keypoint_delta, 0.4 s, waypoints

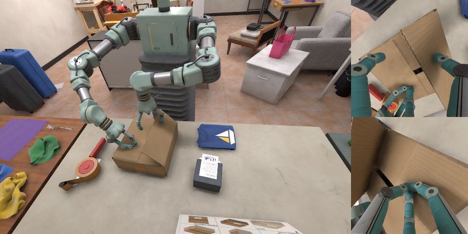R -257 642 462, 63 76 -16, -74 65 18, 0, tips 0 -6 147, 5 2 146, -6 2 146. L -171 582 560, 1 100 -1, 98 -1 -21, 111, tips 0 63 147, 55 -31 147, -55 -32 147. Base. Camera 1561, -5 71 70, 100 7 0

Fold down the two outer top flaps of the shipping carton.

R501507500529475493470526508t500528480i468482470m532483471 L490527501493500502502498501t500498500i500500500m500500500 B500500500
